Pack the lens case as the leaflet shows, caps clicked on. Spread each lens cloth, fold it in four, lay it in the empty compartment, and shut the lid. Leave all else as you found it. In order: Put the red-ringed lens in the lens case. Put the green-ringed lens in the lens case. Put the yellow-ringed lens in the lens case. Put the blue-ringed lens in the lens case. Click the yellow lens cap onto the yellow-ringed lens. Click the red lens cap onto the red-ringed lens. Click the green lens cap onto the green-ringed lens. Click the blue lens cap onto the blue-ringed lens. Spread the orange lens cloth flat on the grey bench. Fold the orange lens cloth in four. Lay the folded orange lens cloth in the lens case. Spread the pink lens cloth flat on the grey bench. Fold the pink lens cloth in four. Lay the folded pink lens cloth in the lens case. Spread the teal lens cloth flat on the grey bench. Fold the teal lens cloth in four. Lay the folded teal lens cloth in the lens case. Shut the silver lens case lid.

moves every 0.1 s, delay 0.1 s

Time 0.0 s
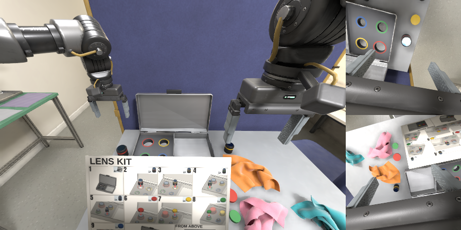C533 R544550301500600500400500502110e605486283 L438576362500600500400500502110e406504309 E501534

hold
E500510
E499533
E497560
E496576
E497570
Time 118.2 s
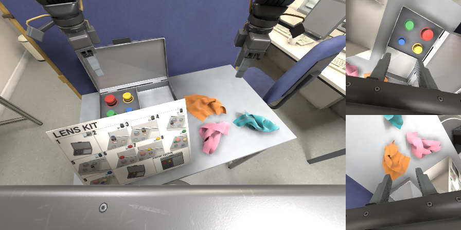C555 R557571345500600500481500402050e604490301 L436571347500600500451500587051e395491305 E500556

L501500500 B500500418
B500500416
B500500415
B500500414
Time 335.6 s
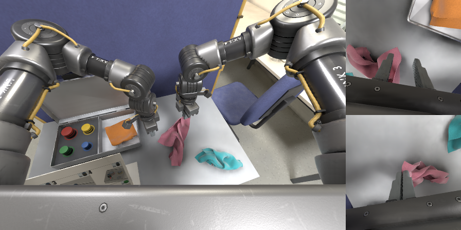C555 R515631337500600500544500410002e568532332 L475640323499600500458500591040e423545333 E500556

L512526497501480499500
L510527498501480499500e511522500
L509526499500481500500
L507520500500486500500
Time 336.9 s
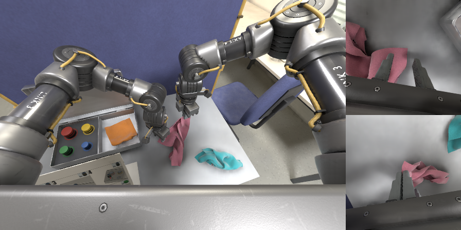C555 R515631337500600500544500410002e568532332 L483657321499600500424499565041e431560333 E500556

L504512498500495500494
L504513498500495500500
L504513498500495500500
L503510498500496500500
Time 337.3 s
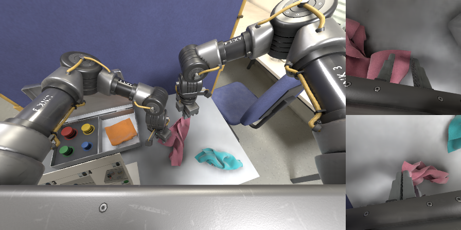C555 R515631337500600500544500410002e568532332 L485662320499600500420500560035e433565332 E500556

L502507499501497500500
L501506499
L500507499
L500506500
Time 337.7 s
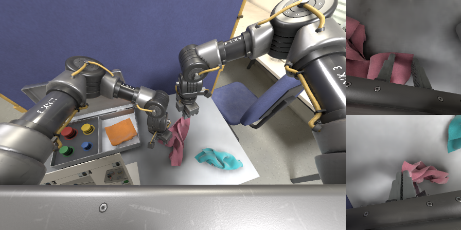C555 R515631337500600500544500410002e568532332 L485665320499600501418499558035e434567332 E500556

L499505500
L500504500500500500497
hold
L499504500500500500493
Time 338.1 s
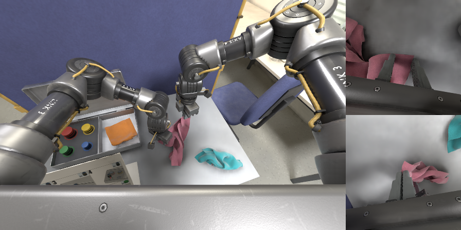C555 R515631337500600501544500410002e568532332 L485666320500600501419499558032e433568332 E500556

R500500501
L498504500500500500494
hold
L499504500500500501493
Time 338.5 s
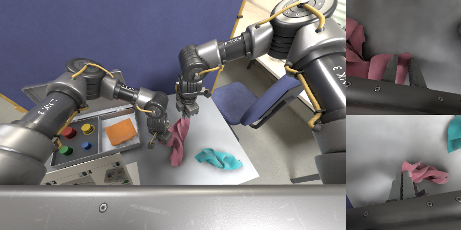C555 R515631337500600501544500410002e568532332 L485666320500600501419500558022e433568332 E500556

hold
L499504500500500501494
hold
L498503500500499500497
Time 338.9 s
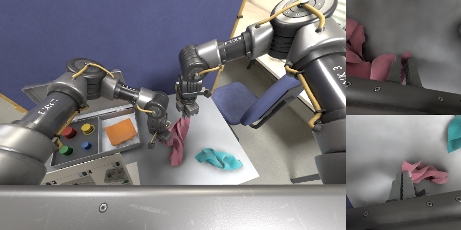C555 R515631337500600501544500410002e568532332 L485666320500600501419499558011e433568332 E500556

hold
L499503500500500500495
L499502500
hold
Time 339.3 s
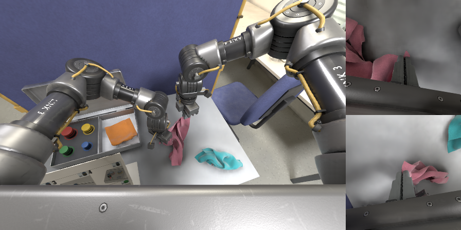C555 R515631337500600500544500410002e568532332 L485666320500600501419500558002e433568332 E500556

L499501500
L499500500
L499497500
L500493500
L500488500
L500485499
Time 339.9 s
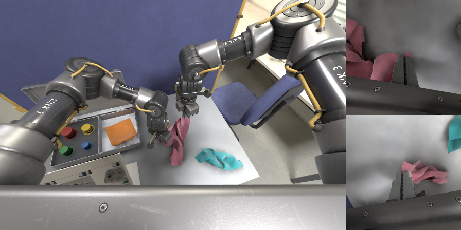C555 R515631337500600500544500410002e568532332 L485664320500600501419500558002e433566332 E500556

L500486499
L501490499
hold
hold
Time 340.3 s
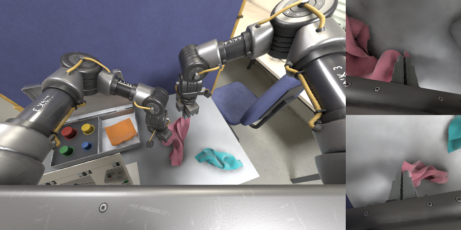C555 R515631337500600500544500410002e568532332 L485659320500600501419500558002e432563333 E500556

hold
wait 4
R502499501499500500500 L499493502500503500500e501491501
R504497503499501500500 L497486505500507500500
R506495506500502500500 L496476508500512500500
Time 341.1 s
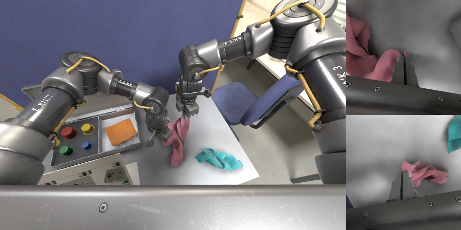C555 R515631337500600500544500410002e568532332 L485659320500600501419500559002e433563333 E500556

R508494508500503500500 L495471509499515500500
R509493509500504500500 L494466510499517501500
R509493508500504500500 L494466509500517501500
R509493508500504500500 L495466509500517500500
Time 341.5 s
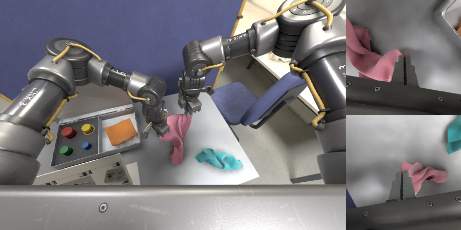C555 R518629340500600500541499409002e571531331 L483648323500600500431500573002e430553333 E500556

R509492508500504500500 L495466509500517500500
R508492508500504500500 L495466510500517500500e491467498
R508492508500504500500 L495467510500517500500e495462496
R508491509500504500500 L495467512500517500500e496458494
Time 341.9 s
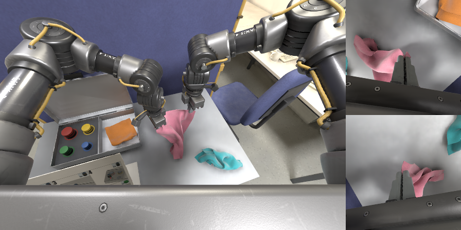C555 R522626343500600500535499406002e575529330 L481633328500600501452499588002e426537333 E500556

R509488511500504500500 L496468513500516500500e496463493
R509483513501504500500 L497470517500512500500e496470493
R508480514500505500500 L497472520500508500500e496477494
R508477516500506500500 L497473523500506500500
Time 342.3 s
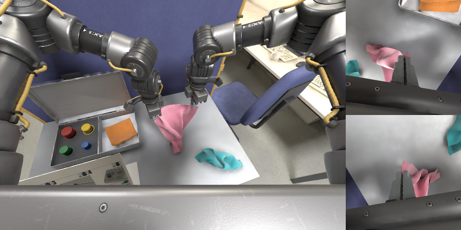C555 R525621347500600500531500405002e577526330 L479622332500600501469499595002e425527331 E500556

R508476516500506500500 L498473524500506500500
R508474516500506500500 L499475524500506500500
R508473516500506500500 L499474525500506500500
R509474516500505500500 L499474524500505501500
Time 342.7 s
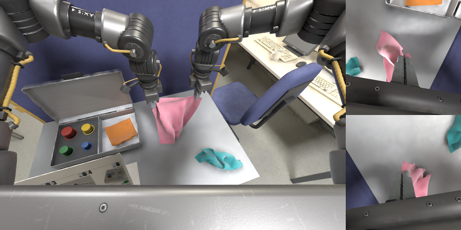C555 R528611354500600500522500402002e579519327 L479611343500600500478500598002e424518328 E500556

R509475516500505499500 L498474524500505501500
R509475517500506499500e498483494 L499474524500506500500
R508476516500506500500e496480493 L498476523500506500500
R506480512501504500500e496481493 L498481519500504500500
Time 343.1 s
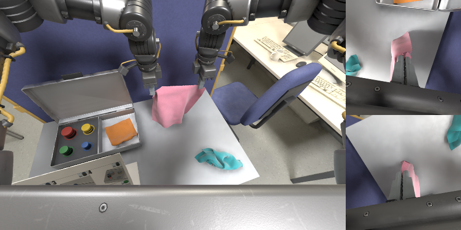C555 R531602359500600499516499401002e579515326 L478602351500600500484500599002e425514327 E500556

R504487508501503500500e496487495 L498487512500502500500
R503493504e497493497
R502498502 L499498502501501500500
hold
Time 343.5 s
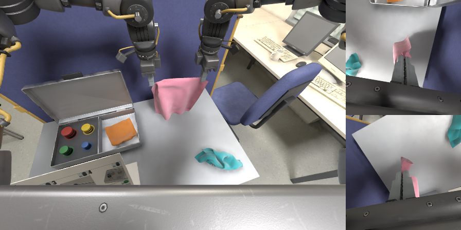C555 R533596363500600500511500401002e578509324 L478596356500600500488500599002e427510326 E500556

hold
hold
hold
hold
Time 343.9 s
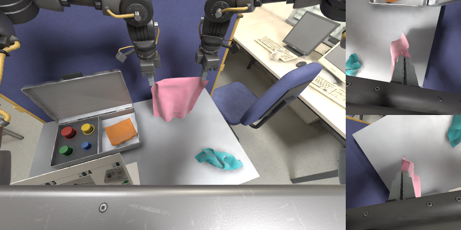C555 R533596363500600500511500401002e578509323 L478596357500600500489500599002e427510325 E500556

hold
hold
hold
hold
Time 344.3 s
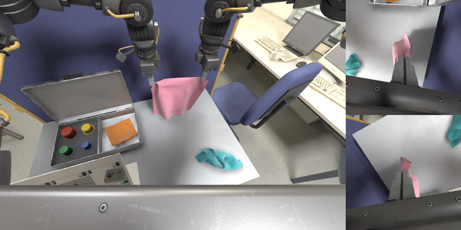C555 R533596363500600500511500401002e578509323 L478596357500600500489500599002e427510325 E500556

hold
hold
hold
hold
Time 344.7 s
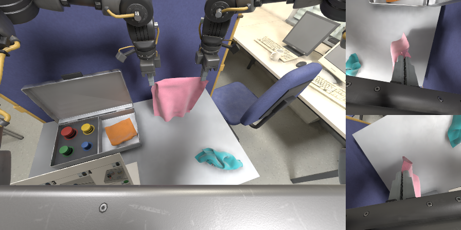C555 R533596363500600500511500401002e578509323 L478596357500600500489500599002e427510325 E500556

hold
hold
hold
hold
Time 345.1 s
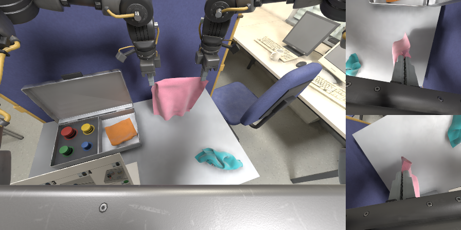C555 R533596363500600500511500401002e578509323 L478596357500600500489500599002e427510325 E500556

hold
hold
hold
hold
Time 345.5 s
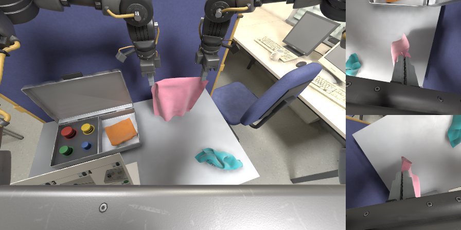C555 R533596363500600500511500401002e578509323 L478596357500600500489500599002e427510325 E500556

hold
hold
hold
hold
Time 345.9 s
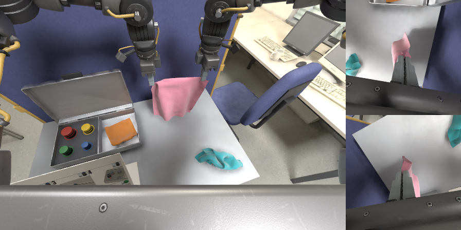C555 R533596363500600500511500401002e578509323 L478596357500600500489500599002e427510325 E500556

hold
hold
hold
hold
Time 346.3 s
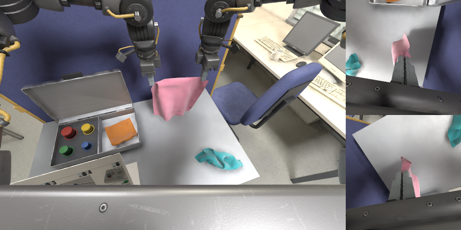C555 R533596363500600500511500401002e578509323 L478596357500600500489500599002e427510325 E500556

hold
hold
hold
hold
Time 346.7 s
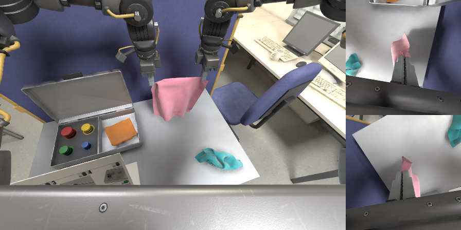C555 R533596363500600500511500401002e578509323 L478596357500600500489500599002e427510325 E500556

hold
R500501506502500500500 L498501504502499501500
R498502513504499500500 L495502510504499502500
R496504523507498501500 L492504519507498502500
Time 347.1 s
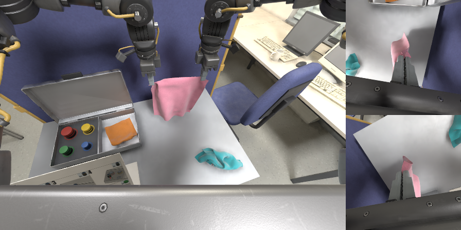C555 R533596366500600502512502401002e577509324 L478596358500600503488497599002e427510326 E500556

R494505529509498501500 L490506524509497502500
R494506533511498501500 L488507527511497502500
R493506534511497501500 L487506527511497502500
R494506533511497501500 L487506526511497502500e498500500
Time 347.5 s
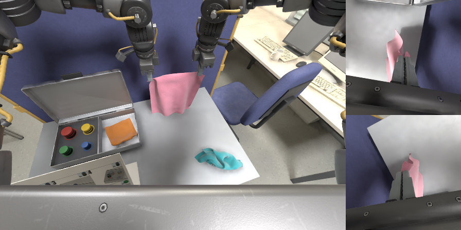C555 R530598377497599514515515402002e574512325 L474598368498599515485485598002e426512326 E500556

R495507531511498501500 L488507524511497502500e499502501
R498511523509499501500 L490511517509497502500
R501517512507499501500 L492516508506498502500
R503521500 L496521497
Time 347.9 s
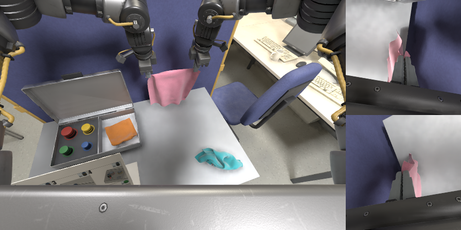C555 R527602386495597525518526405002e573516327 L472602375496596526483473595002e426514327 E500556

R506523489 L498524488
R507523482e512507501 L500524481
R508523478 L500524476
R507523477 L500523474
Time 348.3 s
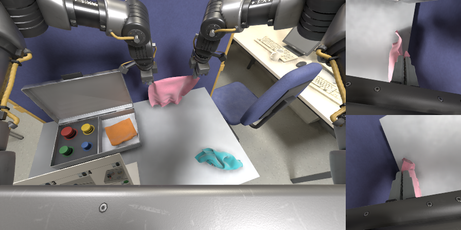C555 R528610381494596527518527406002e577519328 L472610371496596527483472595002e425517328 E500556

R508523477 L500523475
R508523477 L501523475
R508522477 L501523476
R508522476 L501523475e506509503
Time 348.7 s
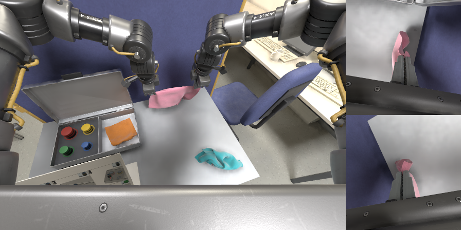C555 R530618373494596527518528406002e581523328 L474618362496596528483472594002e425522329 E500556

R508522475 L501523475e507509503
R508522475 L501522474e507513504
R509522476499501499500 L501523474499499501500e507515504
R509522477498501498500 L501523475498499501500
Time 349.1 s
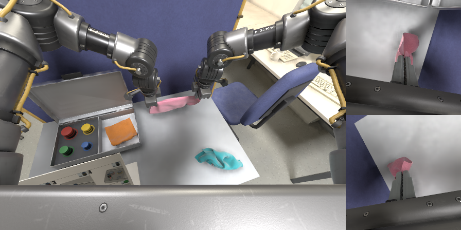C555 R531627362494596527517527405002e585528329 L476627352496596527482472594002e428527331 E500556

R508522476498500498500 L501524475497500501500
R508522475498500498500e503511502 L501523475
R509522476e505510501 L501523474498500500500
R509523476498501499500 L501522474498499500500
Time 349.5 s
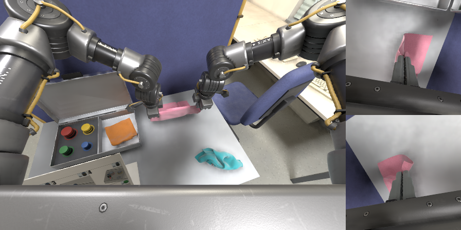C555 R533635353495597524518524405002e586533329 L477636343496597525483475595002e431534332 E500556

R509524475 L500523474497499501500
R509522476498500499500 L501523475
R509522477498500498500 L501524475497500501500
R509522476497500498500 L501523475497500500500
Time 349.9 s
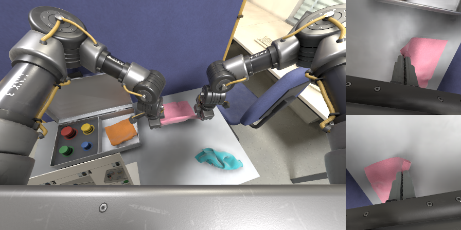C555 R535644344495598521518522404002e587539330 L479644333496597522482478596002e435541333 E500556

R509522475497501498500 L501523475496500500500
R509522475496501498500 L501523473496499500500
R509521475495500498500 L502523473495499500500
R509522475495500498500e508527499 L502522473494500500500
